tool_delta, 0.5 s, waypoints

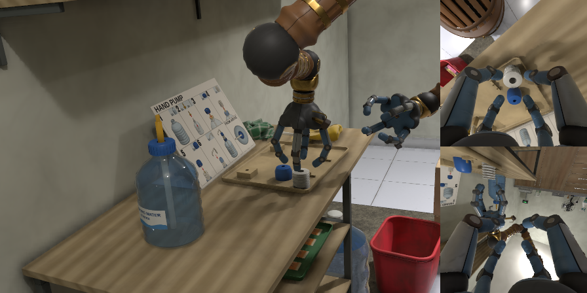R 419 451 1398, -77 -3 -63, 51 -62 -59, 60, tips 0 -40 179, 40 0 179, 0 39 179, -40 0 179. L 184 525 1351, -9 100 5, -34 2 -94, 69, tips 0 44 179, 44 0 179, 0 -45 179, -45 0 179. Camera 615, -3 32 95, 99 10 0

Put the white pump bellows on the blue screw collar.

R500500500500500500499t500500500i500501500m500500500r500500500 L504501545500500500501t500500500m500500500r500500500
